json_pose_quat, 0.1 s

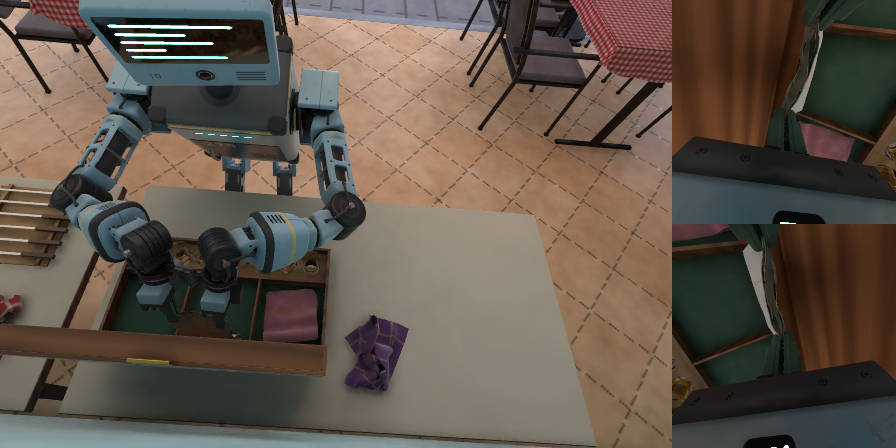R 643 -42 195, 44 7 -90, 90 0 44, 3. L 648 70 197, 44 -7 -90, -90 0 -44, 3. Base. Camera 849 292 1022, -50 3 -86, -5 100 6
{"right": {"position": [0.643, -0.042, 0.195], "rotation": [0.135, 0.685, 0.692, 0.183], "gripper": 0.003}, "left": {"position": [0.648, 0.070, 0.197], "rotation": [0.133, -0.682, 0.696, -0.184], "gripper": 0.003}, "base": [0.000, 0.000, 0.000]}

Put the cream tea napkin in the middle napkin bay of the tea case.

{"right": {"position": [0.647, -0.041, 0.182], "gripper": 0.001}, "left": {"position": [0.653, 0.069, 0.183], "rotation": [0.135, -0.682, 0.695, -0.183], "gripper": 0.002}}
